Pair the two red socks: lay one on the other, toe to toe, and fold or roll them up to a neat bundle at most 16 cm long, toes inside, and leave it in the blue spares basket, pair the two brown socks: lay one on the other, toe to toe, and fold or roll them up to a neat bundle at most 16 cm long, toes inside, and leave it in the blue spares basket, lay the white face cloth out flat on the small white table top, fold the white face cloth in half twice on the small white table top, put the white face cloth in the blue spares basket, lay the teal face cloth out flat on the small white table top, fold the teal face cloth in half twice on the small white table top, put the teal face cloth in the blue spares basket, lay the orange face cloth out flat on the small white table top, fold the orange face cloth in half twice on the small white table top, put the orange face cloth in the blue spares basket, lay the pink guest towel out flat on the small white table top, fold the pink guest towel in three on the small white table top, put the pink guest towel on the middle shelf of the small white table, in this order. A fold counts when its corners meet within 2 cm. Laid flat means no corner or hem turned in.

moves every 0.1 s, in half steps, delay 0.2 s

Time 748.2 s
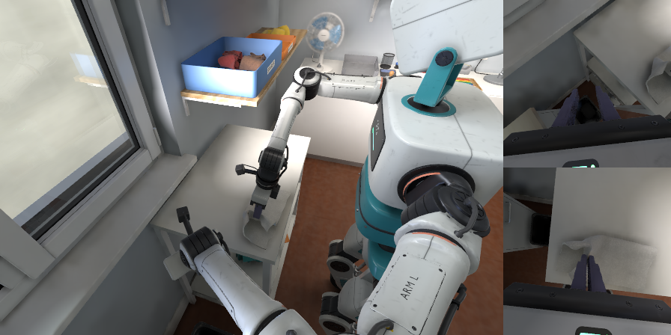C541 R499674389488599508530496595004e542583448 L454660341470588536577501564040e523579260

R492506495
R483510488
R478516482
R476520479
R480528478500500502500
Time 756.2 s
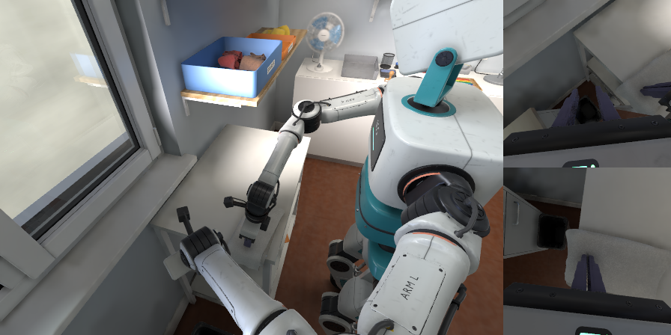C541 R491687369488599508530496595004e541601426 L454660341470588536577501564040e523579260

Re510536503
R498502496
hold
R498502498
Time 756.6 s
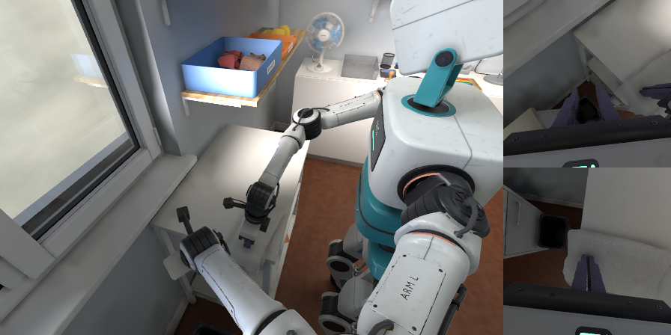C541 R491687368488599508530496595004e542607426 L454660341470588536577501564040e523579260

hold
hold
hold
hold
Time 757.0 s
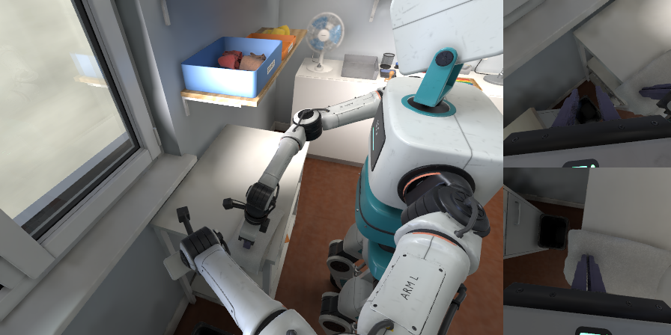C541 R491687368488599508530496595004e543608425 L454660341470588536577501564040e523579260

hold
hold
hold
R500502504
R503502510
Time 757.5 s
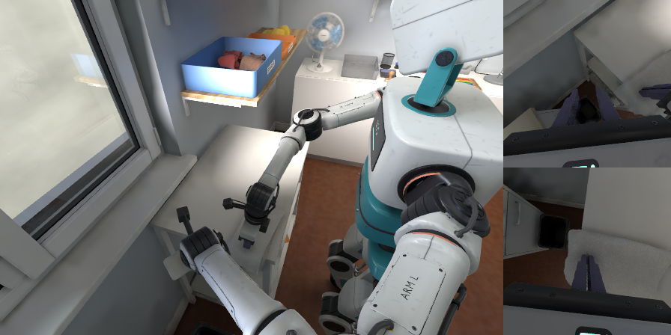C541 R491687368488599508530496595004e543608425 L454660341470588536577501564040e523579260

R504502517
R504502519
R504502519
R504502519
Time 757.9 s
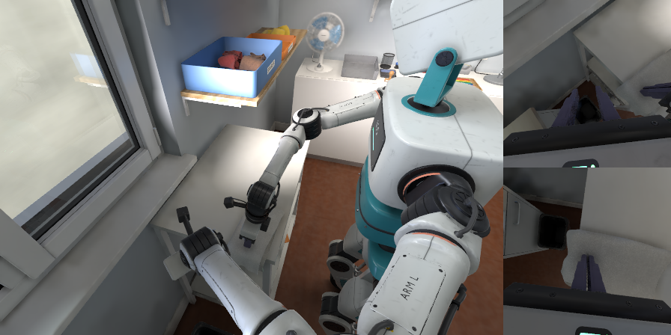C541 R491687370488599508530496595004e542608428 L454660341470588536577501564040e523579260

R504502521
R504502519
R504502519
R506502517
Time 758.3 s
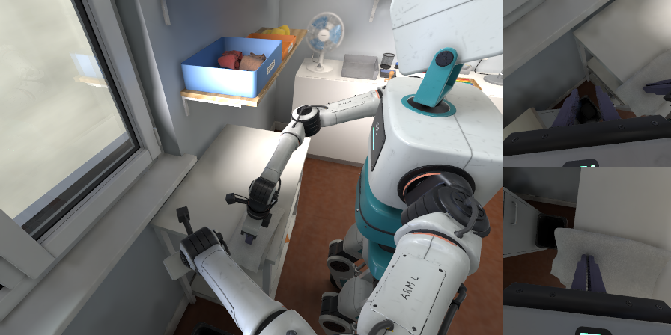C541 R492687373488599508530496595004e542608432 L454660341470588536577501564040e523579260

R504502515
hold
hold
hold
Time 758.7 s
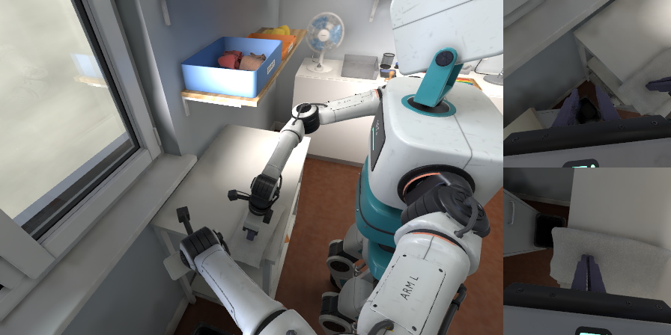C541 R493687376488599508530496595004e543608435 L454660341470588536577501564040e523579260

hold
hold
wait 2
L500500500505500492505
L500500500510498485506
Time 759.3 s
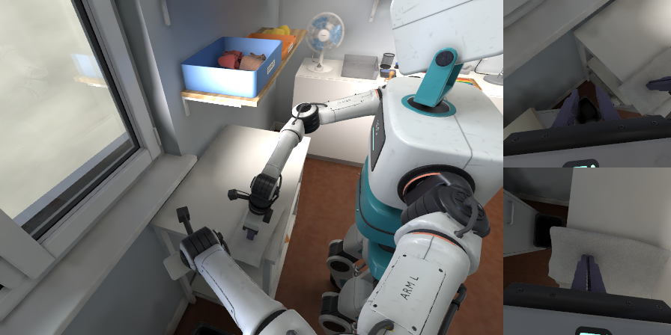C541 R493687376488599508530496595004e543608435 L454660341470588536577501564040e523579260

L502502498514496479500
L506506499517496474509
L508508499517496472500
L510510499517494472503
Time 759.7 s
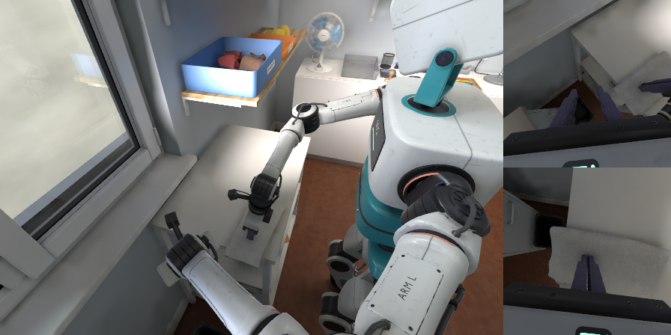C541 R493687376488599508530496595004e543608435 L455661341480588543575486565050e522580261

L512512497515492473500
L515512496515492473503
L519516496515492471500
L519518496513490471500
